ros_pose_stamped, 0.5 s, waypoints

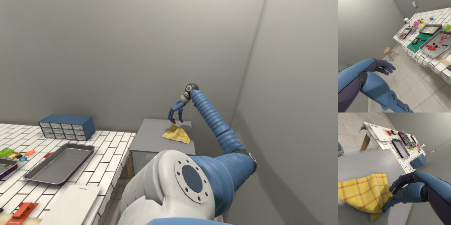R -6 -933 224, -9 -8 -99, 97 21 -11, 38, tips 15 15 144, 23 68 142, 6 67 142, -10 68 137. L 752 -115 439, -1 0 -100, -100 0 1, 116, tips 15 27 139, 23 -111 142, 6 -111 142, -10 -112 137. Camera 14 -98 697, 5 -90 -44, -100 -7 3
right_pose: {position: {x: -0.0060, y: -0.9327, z: 0.2235}, orientation: {x: -0.625, y: -0.778, z: 0.060, w: 0.012}}
right_gripper: {position: 0.0377}
right_thumb: {thumb_x: 0.0148, thumb_y: 0.0149, thumb_z: 0.1445}
right_index: {index_x: 0.0234, index_y: 0.0678, index_z: 0.1420}
right_middle: {middle_x: 0.0061, middle_y: 0.0673, middle_z: 0.1422}
right_ring: {ring_x: -0.0104, ring_y: 0.0683, ring_z: 0.1375}
left_pose: {position: {x: 0.7520, y: -0.1147, z: 0.4389}, orientation: {x: 0.707, y: -0.707, z: -0.003, w: 0.001}}
left_gripper: {position: 0.1162}
left_thumb: {thumb_x: 0.0152, thumb_y: 0.0268, thumb_z: 0.1388}
left_index: {index_x: 0.0230, index_y: -0.1109, index_z: 0.1422}
left_middle: {middle_x: 0.0060, middle_y: -0.1109, middle_z: 0.1421}
left_ring: {ring_x: -0.0105, ring_y: -0.1116, ring_z: 0.1374}

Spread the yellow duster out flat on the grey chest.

right_pose: {position: {x: 0.0866, y: -0.8701, z: 0.1962}, orientation: {x: -0.587, y: -0.808, z: 0.046, w: 0.030}}
right_gripper: {position: 0.0378}
right_thumb: {thumb_x: 0.0149, thumb_y: 0.0148, thumb_z: 0.1445}
right_index: {index_x: 0.0234, index_y: 0.0676, index_z: 0.1420}
right_middle: {middle_x: 0.0061, middle_y: 0.0674, middle_z: 0.1421}
right_ring: {ring_x: -0.0104, ring_y: 0.0683, ring_z: 0.1374}
left_pose: {position: {x: 0.7518, y: -0.1145, z: 0.4390}, orientation: {x: 0.707, y: -0.707, z: -0.002, w: 0.001}}
